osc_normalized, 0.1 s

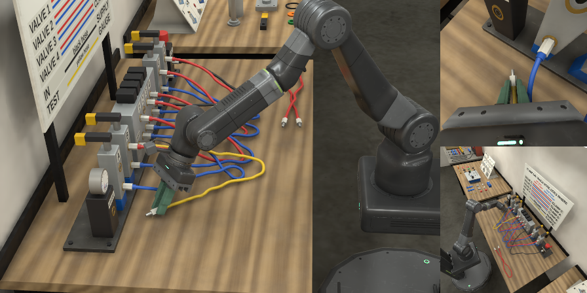R 664 302 17, 39 32 -86, 64 -77 0, 13. Base. Camera 302 1563 1025, 14 -83 -54, -99 -13 -5

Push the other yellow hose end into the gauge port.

[-0.021, 0.018, 0.055, 0.000, 0.000, 0.000, 1.00, 0.000, 0.000, 0.000]
